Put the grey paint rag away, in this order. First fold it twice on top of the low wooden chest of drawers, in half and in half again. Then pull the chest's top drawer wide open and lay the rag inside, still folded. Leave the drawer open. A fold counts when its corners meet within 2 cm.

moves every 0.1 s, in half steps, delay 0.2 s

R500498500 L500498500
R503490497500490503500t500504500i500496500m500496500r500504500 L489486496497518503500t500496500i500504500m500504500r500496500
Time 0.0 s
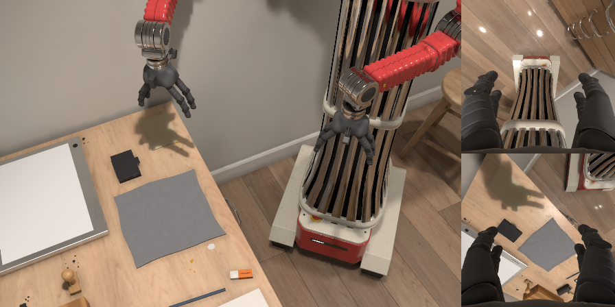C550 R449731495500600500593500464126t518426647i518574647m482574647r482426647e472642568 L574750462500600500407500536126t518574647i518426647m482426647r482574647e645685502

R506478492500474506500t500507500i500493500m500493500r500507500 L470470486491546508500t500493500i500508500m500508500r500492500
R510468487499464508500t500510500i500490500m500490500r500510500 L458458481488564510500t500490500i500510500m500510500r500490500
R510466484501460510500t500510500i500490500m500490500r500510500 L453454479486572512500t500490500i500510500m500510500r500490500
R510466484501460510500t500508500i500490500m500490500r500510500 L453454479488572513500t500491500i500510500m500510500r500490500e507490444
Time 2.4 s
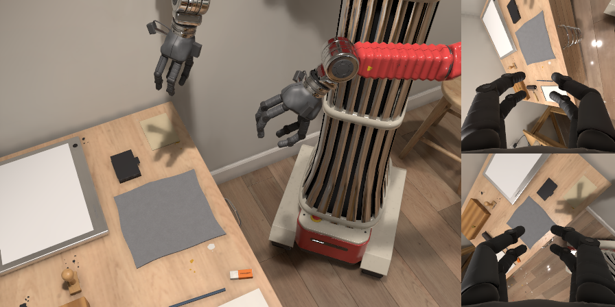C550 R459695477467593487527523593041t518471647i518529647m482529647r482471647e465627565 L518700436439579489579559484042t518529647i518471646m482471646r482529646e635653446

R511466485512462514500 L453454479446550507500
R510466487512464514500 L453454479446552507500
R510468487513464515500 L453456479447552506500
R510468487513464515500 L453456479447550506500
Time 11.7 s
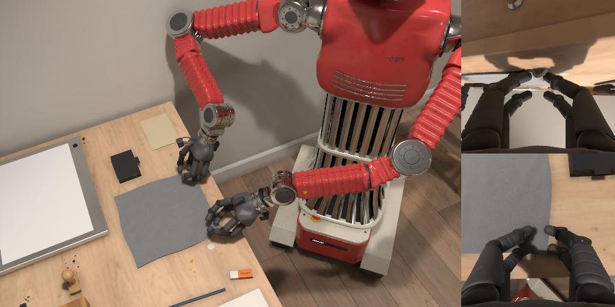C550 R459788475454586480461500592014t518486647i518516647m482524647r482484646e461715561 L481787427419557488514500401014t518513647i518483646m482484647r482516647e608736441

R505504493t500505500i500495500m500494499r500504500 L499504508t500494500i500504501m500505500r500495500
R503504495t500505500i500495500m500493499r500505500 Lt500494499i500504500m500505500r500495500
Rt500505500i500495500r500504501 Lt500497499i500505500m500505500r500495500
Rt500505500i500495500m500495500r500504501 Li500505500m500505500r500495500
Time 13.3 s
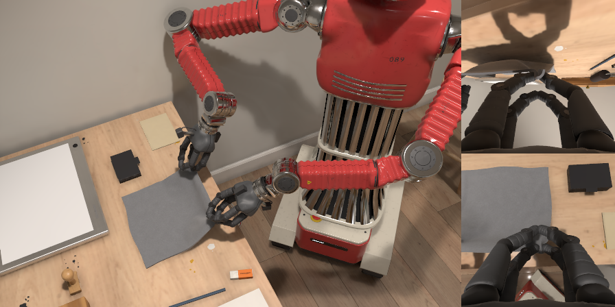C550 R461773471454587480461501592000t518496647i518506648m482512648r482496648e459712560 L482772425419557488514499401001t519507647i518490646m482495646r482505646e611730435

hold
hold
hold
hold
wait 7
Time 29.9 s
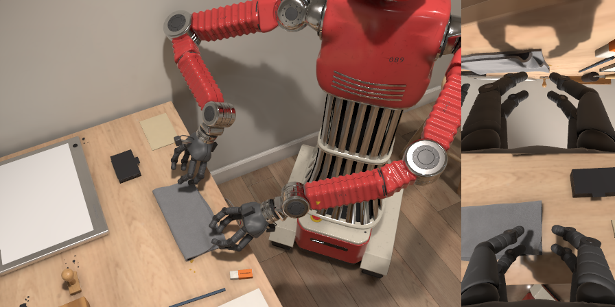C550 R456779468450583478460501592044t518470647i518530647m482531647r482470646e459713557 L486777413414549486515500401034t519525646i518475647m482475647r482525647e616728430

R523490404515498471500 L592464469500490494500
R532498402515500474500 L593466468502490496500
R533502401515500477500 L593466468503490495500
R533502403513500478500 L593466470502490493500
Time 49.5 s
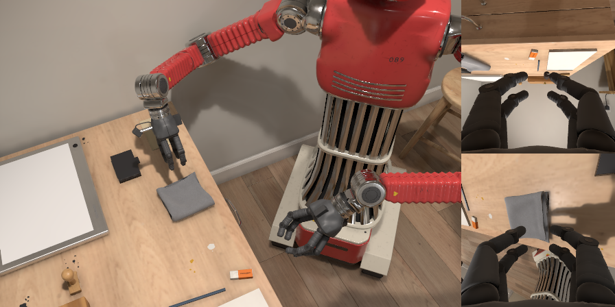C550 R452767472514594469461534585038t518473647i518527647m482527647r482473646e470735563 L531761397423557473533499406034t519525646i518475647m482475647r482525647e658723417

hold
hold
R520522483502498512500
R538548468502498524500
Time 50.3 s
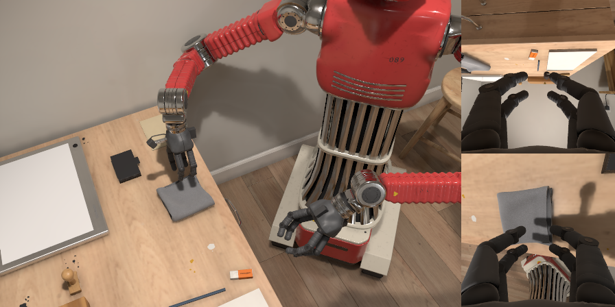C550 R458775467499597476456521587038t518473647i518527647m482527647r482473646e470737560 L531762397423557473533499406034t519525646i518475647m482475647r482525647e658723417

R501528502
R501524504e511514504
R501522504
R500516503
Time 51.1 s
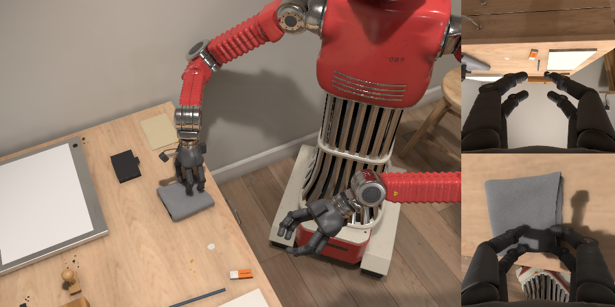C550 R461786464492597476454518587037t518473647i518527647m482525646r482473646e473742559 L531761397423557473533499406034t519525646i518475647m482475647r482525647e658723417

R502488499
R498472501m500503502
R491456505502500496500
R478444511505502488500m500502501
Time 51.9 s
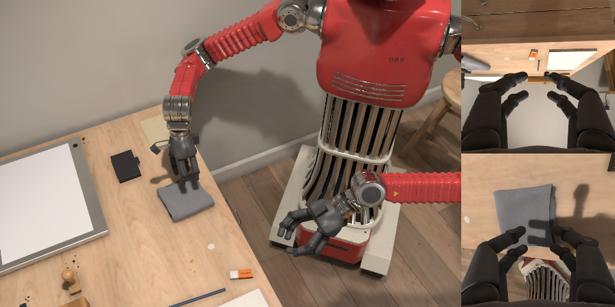C550 R457775466500598480456518588038t518473647i518527647m482528648r482473646e469736557 L531761397423557473533499406034t519525646i518475647m482475647r482525647e658723417

hold
R501498502
L500498506497502500500
L496508520487510498500
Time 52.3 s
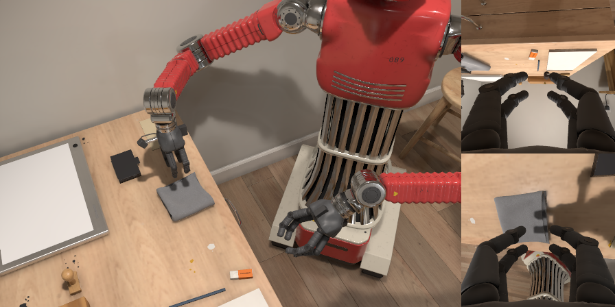C550 R453770468508598484459518590038t518473647i518527647m482527646r482473646e467733555 L531761397423557473533499406034t519525646i518475647m482475647r482525647e658723417

L490518535478520495500
L488520544472524492500
L488522544471524491500
L488522544471524491500
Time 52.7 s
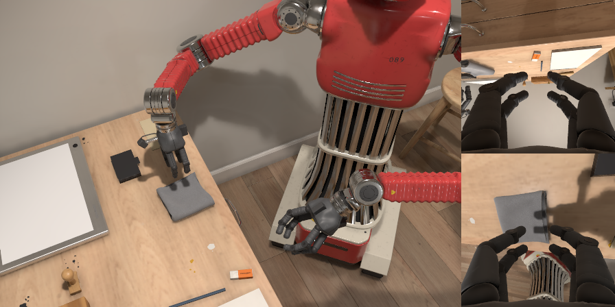C550 R453770468507598484459518590038t518473647i518527647m482527646r482473646e467733555 L529764402422556474523488403034t519525646i518475647m482475647r482525647e657724417

L486522546469526492500
L488522547469526492500
L489522546471526493500
L488522544471526493500
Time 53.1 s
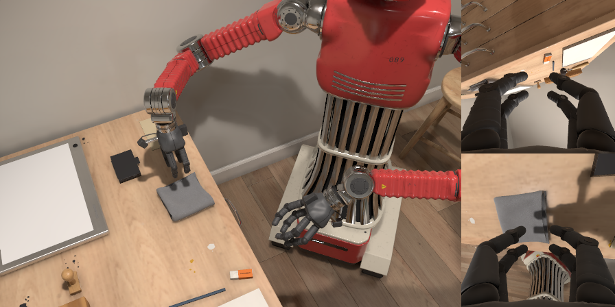C550 R453770468507598484459518590038t518473647i518527647m482527646r482473646e467733555 L526769411421556476505467406034t519525646i518475647m482475647r482525647e654724418

L486522546471526491500
L486522546471524491500
L488522544471524493500
L489522546471526493500
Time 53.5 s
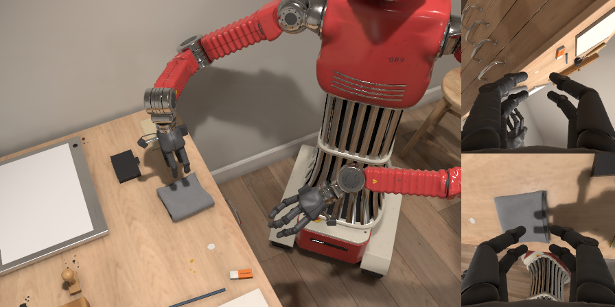C550 R453770468507598484459518590038t518473647i518527647m482527646r482473646e467733555 L524774419420556479488450414034t519525646i518475647m482475647r482525647e650725418

L488522544471526491500
L486522546471524491500
L488522544472524492500
L488522544472524492500
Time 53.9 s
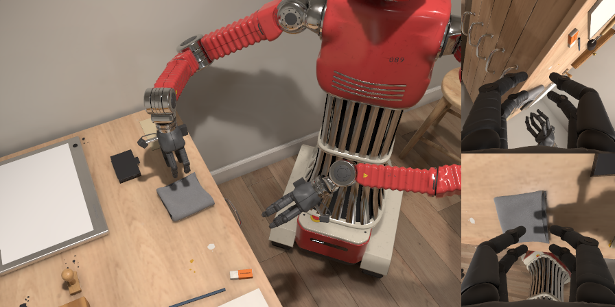C550 R453770468507598484459518590038t518473647i518527647m482527646r482473646e467733555 L521780430420557482468433433034t519525646i518475647m482475647r482525647e643724419

L487520543469524492500
L487522543469524492500
L487524543472524492500
L485532541476522494500
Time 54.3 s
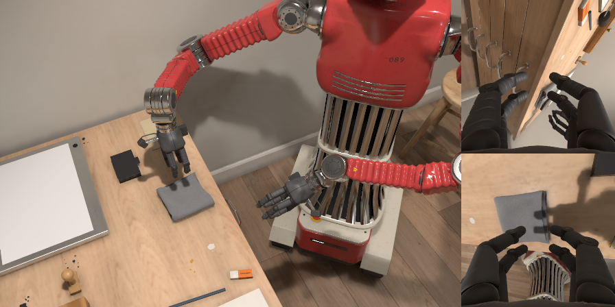C550 R453770468507598484459518590038t518473647i518527647m482527646r482473646e467733555 L518785439420557484454423456034t519525646i518475647m482475647r482525647e636723420

L483542541480516496500
L478556539489510496500
L473562536
L467558523
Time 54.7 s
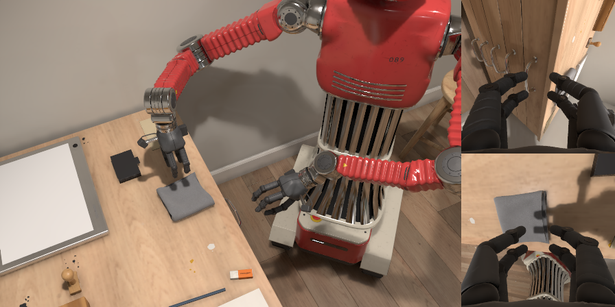C550 R453770468507598484459518590038t518473647i518527647m482527646r482473646e467733555 L515792446420558485446420474034t519525646i518475647m482475647r482525647e630725422

L462548511
L457540499
L455534496
L461526494
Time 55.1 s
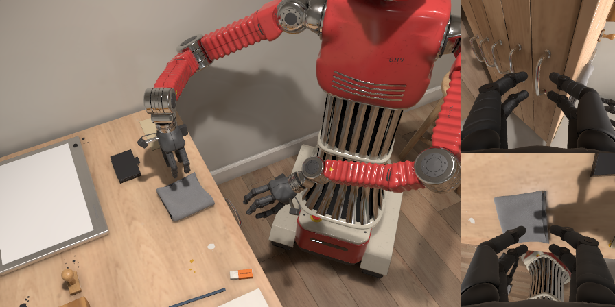C550 R453770468507598484459518590038t518473647i518527647m482527646r482473646e467733555 L507806451420559486445420476034t519525646i518475647m482475647r482525647e621735432

L466522495
L471520493
L472518498
L483510499
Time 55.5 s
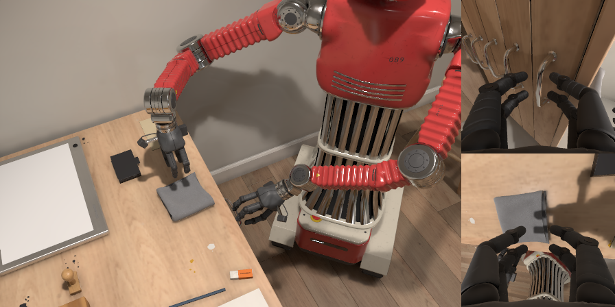C550 R453770468507598484459518590038t518473647i518527647m482527646r482473646e467733555 L499812450420559486445420476034t519525646i518475647m482475647r482525647e614738438

L494502500
hold
hold
hold
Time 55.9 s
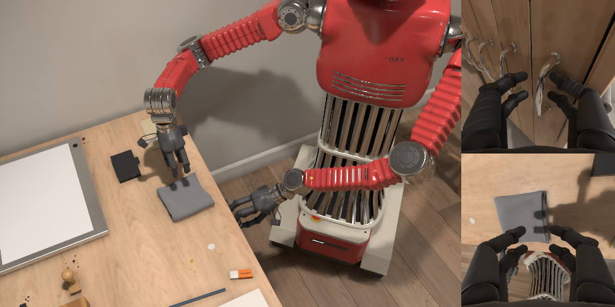C550 R453770468507598484459518590038t518473647i518527647m482527646r482473646e467733555 L496814449420559486445420476034t519525646i518475647m482475647r482525647e612738440

Lt500499500i500502500m500502500r500498500
Lt500495500i500505500m500505500r500495500
Li500505500m500505500r500495500
Lt500495500i500505500m500505500r500495500
Lt500496500i500505500m500505500r500495500
Lt500496500i500505500m500505500r500495500
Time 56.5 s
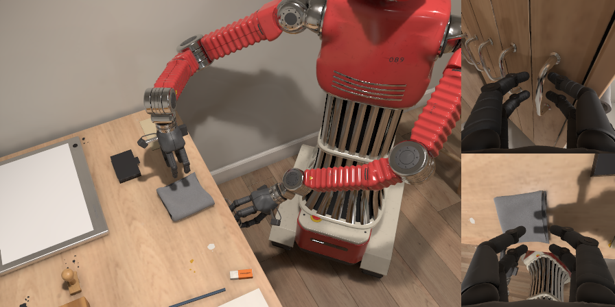C550 R453770468507598484459518590038t518473647i518527647m482527646r482473646e467733555 L496814449420559486445420476027t519521646i518479647m482479647r482521647e612738440

Lt500496500i500505500m500506500r500494500
Lt500496500i500505500m500506500r500494500
Lt500496500i500505500m500506500r500494500
Lt500496500i500505500m500506500r500494500
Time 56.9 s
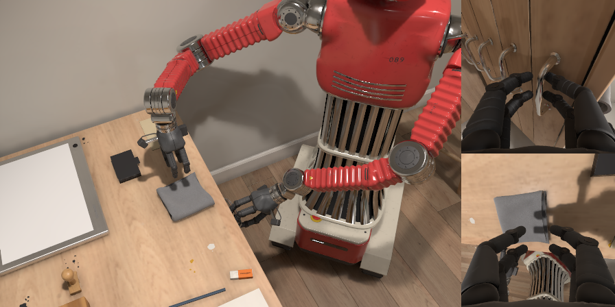C550 R453770468507598484459518590038t518473647i518527647m482527646r482473646e467733555 L496814449420559486445420476015t519516646i518485647m482486647r482514647e612738440

Lt500496500i500505500m500506500r500494500
Lt500496500i500505500m500506500r500494500
Lt500496501i500505500r500499500
Lt500499500i500502499m500502499r500496498
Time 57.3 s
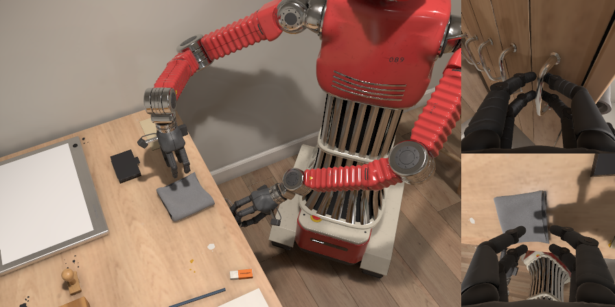C550 R453770468507598484459518590038t518473647i518527647m482527646r482473646e467733555 L496814449420559486445420476004t519511646i518491647m482492647r482508647e612738440

Lt500490495i500515492m500517491r500482491
Lt500482489i500525484m500528482r500471482
Lt500480488i500526483m500529481r500469481
Lt500479487i500528481m500530479r500470479
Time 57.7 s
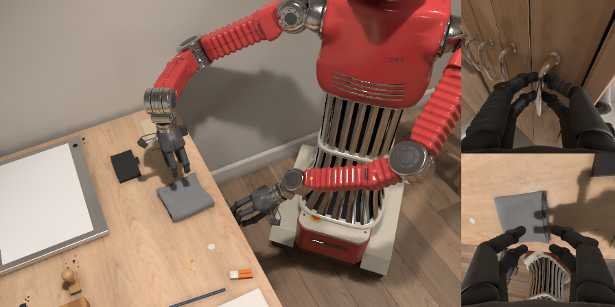C550 R453770468507598484459518590038t518473647i518527647m482527646r482473646e467733555 L495814449420559486445420476000t519508646i518497645m482496646r482505646e611738440

Lt500477485i500531478m500533475r500465474
Lt500476485i500532477m500534474r500465473
Lt500475484r500464473
hold
L505494503m500535474
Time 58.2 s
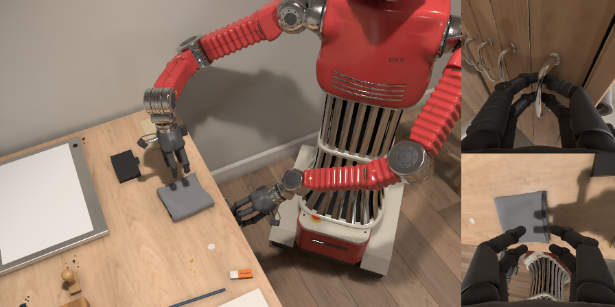C550 R453770468507598484459518590038t518473647i518527647m482527646r482473646e467733555 L495814449420559486445420476000t519507645i518498644m482497645r482504646e611739441

L512494505
L521494509
L534494515r500463472
L552494524i500532477
L574496534
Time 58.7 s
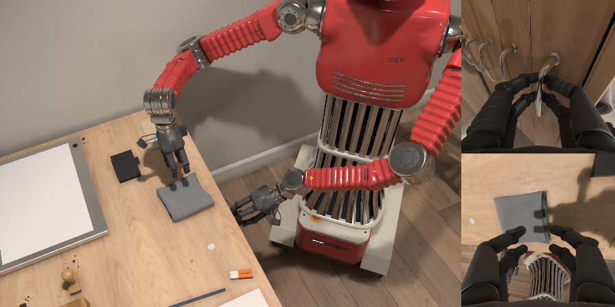C550 R453770468508598484459518590038t518473647i518527647m482527646r482473646e467733555 L496814450420559485445420477000t519508646i518499643m482497646r482505647e613739440

L589494540503500500500m500536472r500461470
L593494541506502495500
L596496542508504491500
L600496543509504489500
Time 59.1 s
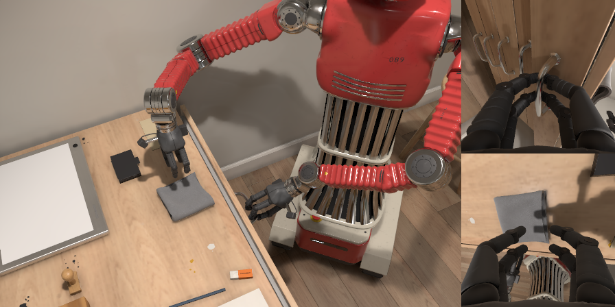C550 R453770468507598484459518590038t518473647i518527647m482527646r482473646e467733555 L512814457421560487444421475000t519508646i518499644m482496646r482505647e625741434

L601494545511504488500
L603494546511504485500t500476486i500528480m500533476r500467475
L601494545510504487500t500477487i500527481m500531478r500469477
L600494543510504487500t500480489i500524485m500527482r500472481
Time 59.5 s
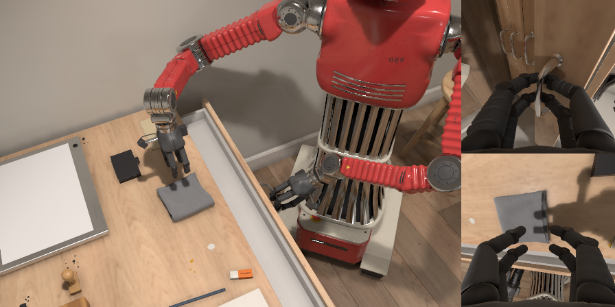C550 R453770468508598484459518590038t518473647i518527647m482527646r482473646e467733555 L530815464426567492437427472000t519508645i518499644m482498645r482502646e634740429

L601492545510504487500t500478487i500527481m500531478r500468477
L601492545510504487500t500475485i500530478m500533475r500466475
L600492546510502487500t500474484i500532476m500535473r500465472
L600492546510502487500
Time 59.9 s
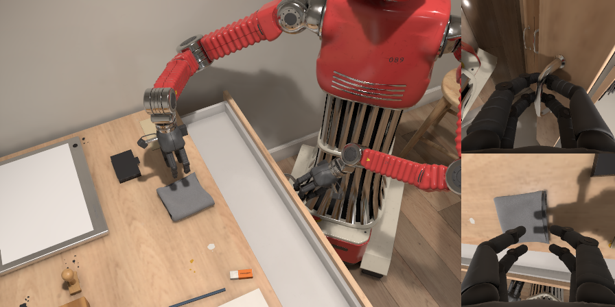C550 R453770468508598484459518590038t518473647i518527647m482527646r482473646e467733555 L550815474433574497430436469000t519508645i518499644m482498645r482502645e645738426

L600492546510502487500t500476486i500529480m500532477r500468476
L601492545508502491500t500479488i500526483m500528480r500470480
L597492543507504496500t500478487i500527481m500531478r500467477e580508508
L582492538t500475485i500530478m500534474r500465473e585514517
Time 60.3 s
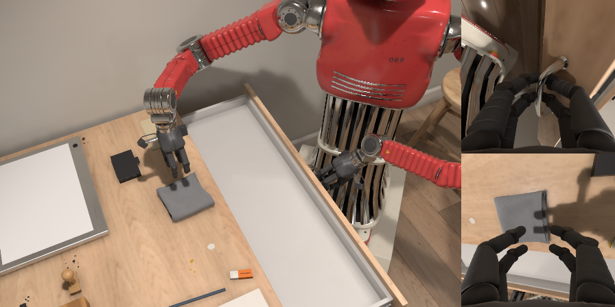C550 R453770468508598484459518590038t518473647i518527647m482527646r482473646e467733555 L571815483441581502424445466000t519508645i518499644m482499645r482503646e655738425

L564492529t500474484i500532476m500536472r500463471e579516522
L544490520503502500500m500535473e558510519
L529496512m500540470r500464473e535504510
L514496507e515500503
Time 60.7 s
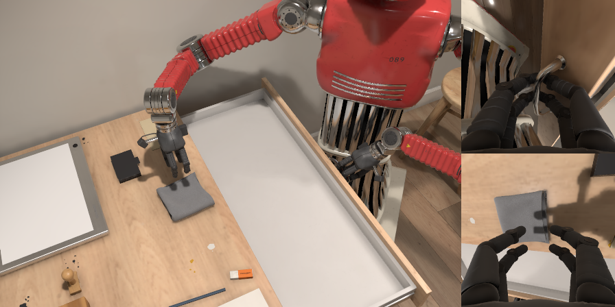C550 R453770468507598484459518590038t518473647i518527647m482527646r482473646e467733555 L586815490442581505423446466000t519508645i518499644m482494647r482503645e671741428

L508496503e507500499
Re497494503 Lr500464473e504498499
hold
Lt500477486i500528480m500536474r500467476
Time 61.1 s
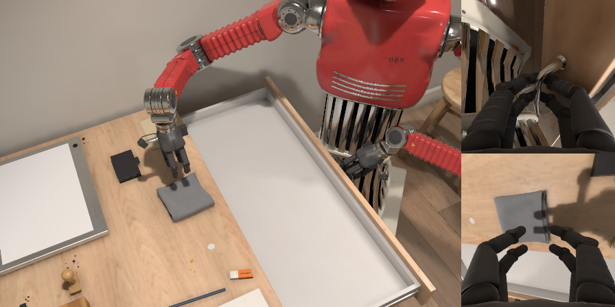C550 R453770468507598484459518590038t518473647i518527647m482527646r482473646e467733555 L588815491442581505423447466000t519508645i518499644m482494647r482503646e675742429

R501502502500498500500t500498500i500502500m500502500r500498500 Lt500481489i500523484m500532478r500472481
R500534497501494502500t500496500i500504500m500504500r500496500 Lt500491493i500512491m500519486r500484488
R501564492503492503500i500504500 Lt500509499i500489500m500495496r500508498
R499570493 Lt500522501i500473503m500477500r500525501
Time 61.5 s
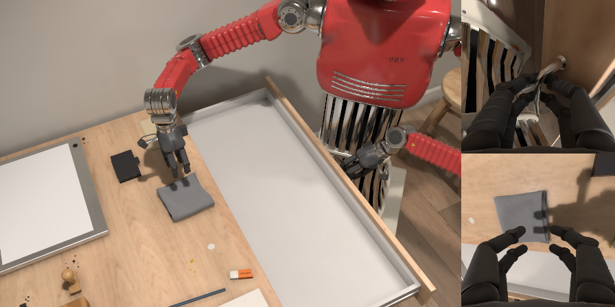C550 R453773468507598484458517589041t518471647i518528647m482528646r482471646e467733555 L589815491442581505423447466000t519508645i518498643m482494647r482504646e675742429

R500554497500498500500 Lt500522502i500471504m500472501r500530502
R501540502 Lt500514502i500480503m500477502
R501528502 L500496500m500491500r500509500
R500520500 L506482498i500498500m500499500
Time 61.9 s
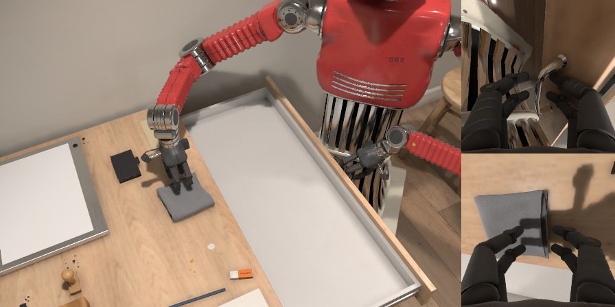C550 R453786467508599486455516588046t518469647i518531647m482531646r482469646e469737554 L589814491442581506422447466039t519527645i518472646m482470646r482527646e676741429

R498516501e507512499 L516468494t500499500i500505499m500506499r500497500e531488500
L525464492t500492498i500514496m500514497r500486497e548488507
R501502502 L529462488t500484495i500523493m500523493r500476493
L530460461t500503501i500496501m500498501r500504501
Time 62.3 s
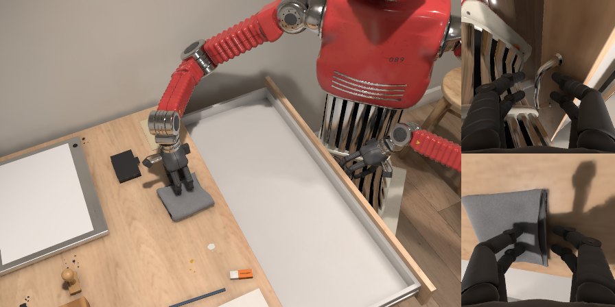C550 R453789467507599485455517588046t518469647i518531647m482531646r482469646e470738554 L592810490442581506422447466039t519528646i518473646m482471646r482528646e678740429

L533456427r500511503e572422486
L536456406t500510503e589408493
Rt501500500 L535458402t500502500i500495501m500495501e581404496
R500502500r500500501 L532458399e575406504
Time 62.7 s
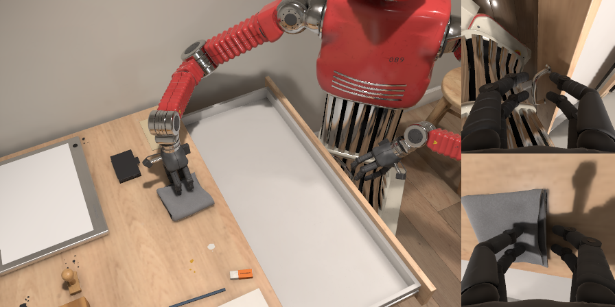C550 R453789467507599485455517588046t518469647i518531647m482531646r482469646e470738555 L598802480442581506422447466036t519527646i518475646m482475646r482525646e691730428

L533460401e570416517
L535458396e567424527
L530462409e554434523
Rr500499500 L519472439e529458515
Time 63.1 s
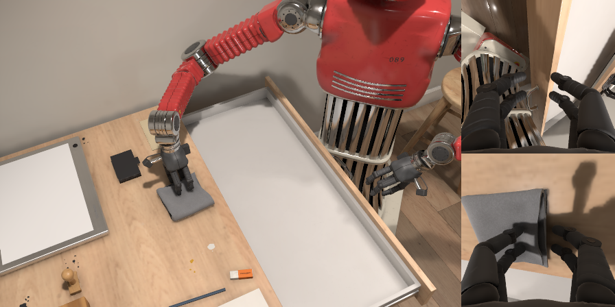C550 R453789467507599485455517588046t519469647i518531647m482531646r482469647e470738554 L606794459442581506422447466039t519527646i518473646m482472646r482528646e707711429

L506488479e508484503
Le500500500
hold
Rt500502500i500498500m500499500r500501500
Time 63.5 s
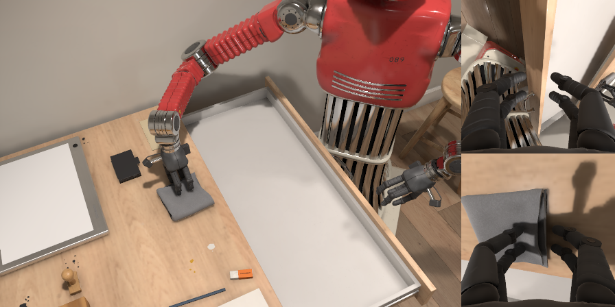C550 R453789467507599485455517588046t519469647i518531647m482531646r482469647e470738554 L609790448442581506423447466039t519527646i518473646m482472646r482528646e714702433

R502502499t500505500i500495500m500495500r500505500
R505502496
R505502493t500505500i500495500m500495500r500505500
R503502495t500505500i500495500m500496500r500505500
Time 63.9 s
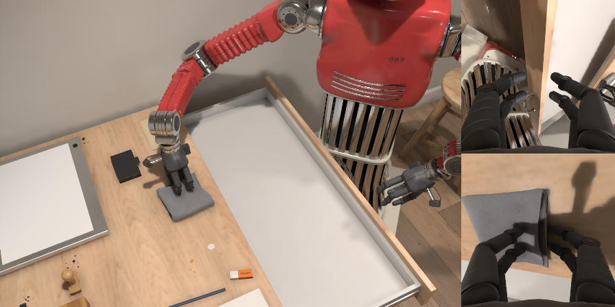C550 R454789466507599485455517588039t519472647i518527647m482527646r482472646e470739554 L609790449442581506422447466039t519527646i518473646m482472646r482528646e714702433

R503504495t500505500i500495500m500496500r500504500
R505504493t500505500i500495500m500496500r500504500
R505504493t500505500i500495500m500496500r500504500
R505504493t500505500i500495500m500496500r500503501
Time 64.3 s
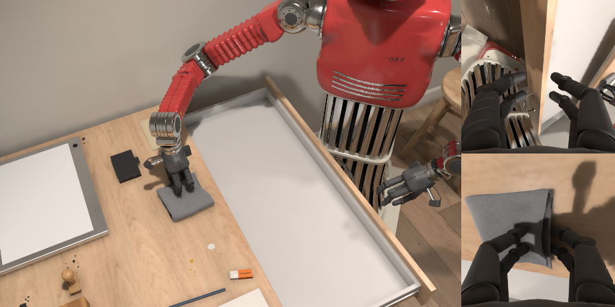C550 R454789465508599485455517588029t519477647i518522647m482523646r482477646e470739553 L609790449442581506422447466039t519527646i518473646m482472646r482528646e714702433

R505504493t500504500i500495500m500495500r500503501
R505504493t500504500i500495500r500502501
R505504493t500504501i500494500m500495500r500503501
R505506493t500503501i500494500m500495500r500503501
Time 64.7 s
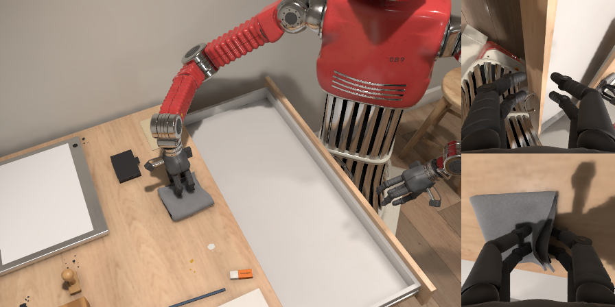C550 R455789463507599485455517588017t518484646i518517647m482518647r482484645e471740551 L609790449442581506422447466039t519527646i518473646m482472646r482528646e714702433

R505506493t500504500i500494499m500495500r500502501
Rt500505500i500493499m500495500r500503501
Ri500492499m500494500r500503501
Rt501500500i500497499m500493499r500503501
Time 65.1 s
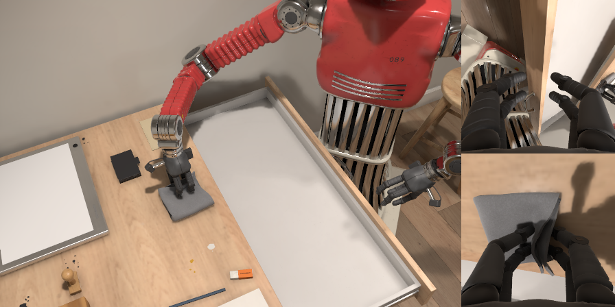C550 R455789462507599485455517588011t518488647i518516648m482515647r482488646e471740550 L609790449442581506422447466039t519527646i518473646m482472646r482528646e714702433

R504508499m500493499r500504500
R504506499m500497499r500505500
R503496500t500507498i500487496m500489496r500508497
R503484500t500517492i500472486m500474486r500523488
